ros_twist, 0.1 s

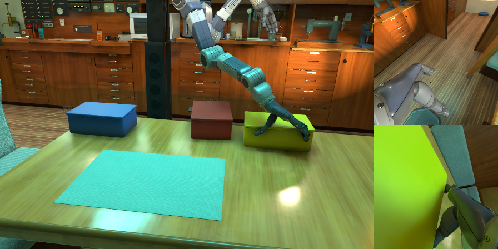R 513 -627 773, -2 -41 -91, 100 -7 0, 96, tips 15 -36 106, 21 130 107, 4 130 108, -13 131 104, -30 123 86. L 476 -14 1119, 24 -39 -89, -54 -82 21, 96, tips 15 12 123, 21 -106 124, 4 -106 125, -13 -107 122, -28 -104 102. Camera 379 -1615 1194, -19 91 -36, 98 20 1

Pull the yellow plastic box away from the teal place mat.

right_twist: {linear: {x: -0.002, y: 0.135, z: -0.008}, angular: {x: 0.00, y: 0.00, z: 0.00}}
right_gripper: {position: 0.096}
right_thumb: {thumb_x: 0.000, thumb_y: 0.000, thumb_z: 0.000}
right_index: {index_x: 0.000, index_y: 0.000, index_z: 0.000}
right_middle: {middle_x: 0.000, middle_y: 0.000, middle_z: 0.000}
right_ring: {ring_x: 0.000, ring_y: 0.000, ring_z: 0.000}
right_little: {little_x: 0.000, little_y: 0.000, little_z: 0.000}
left_twist: {linear: {x: 0.000, y: 0.000, z: 0.000}, angular: {x: 0.00, y: 0.00, z: 0.00}}
left_gripper: {position: 0.096}
left_thumb: {thumb_x: 0.000, thumb_y: 0.000, thumb_z: 0.000}
left_index: {index_x: 0.000, index_y: 0.000, index_z: 0.000}
left_middle: {middle_x: 0.000, middle_y: 0.000, middle_z: 0.000}
left_ring: {ring_x: 0.000, ring_y: 0.000, ring_z: 0.000}
left_little: {little_x: 0.000, little_y: 0.000, little_z: 0.000}
